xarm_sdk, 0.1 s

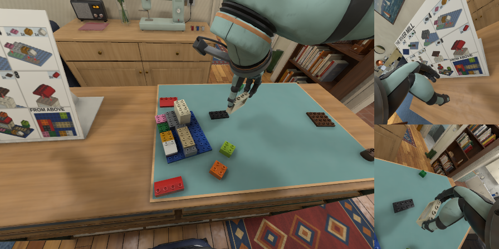R 505 -196 127, -2 -2 -100, 54 -84 1, 59, tips 13 5 105, 17 77 106, 3 77 105. L 437 321 151, 0 0 -100, -77 -64 0, 44, tips 12 -11 104, 18 -67 105, 3 -67 105. Base. Head -9 32. Camera 251 -13 346, 63 -13 -77, -14 -99 5
right.set_servo_cartesian([504.8, -196.1, 126.8, 179.6, 1.4, 32.4])
right.set_gripper_position(623)
right.move_thumb(13.1, 5.4, 104.9)
right.move_index(17.3, 77.3, 106.0)
right.move_middle(3.0, 76.8, 105.4)
left.set_servo_cartesian([437.2, 320.9, 151.3, 179.9, -0.1, -50.3])
left.set_gripper_position(466)
left.move_thumb(12.1, -10.5, 104.5)
left.move_index(18.1, -67.5, 105.4)
left.move_middle(3.1, -67.1, 105.1)
base.move(0.0, 0.0, 0.0)
head.move(-8.5, 31.6)

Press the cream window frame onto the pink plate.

right.set_servo_cartesian([507.1, -176.6, 126.9, 179.6, 1.4, 40.6])
right.set_gripper_position(469)
right.move_thumb(12.9, 16.3, 104.7)
right.move_index(17.3, 72.7, 106.4)
right.move_middle(3.2, 69.5, 105.0)
left.set_servo_cartesian([436.8, 320.7, 151.5, 179.9, -0.1, -50.3])
left.move_thumb(12.1, -10.6, 104.5)
left.move_index(18.1, -67.6, 105.4)
left.move_middle(3.1, -67.2, 105.0)
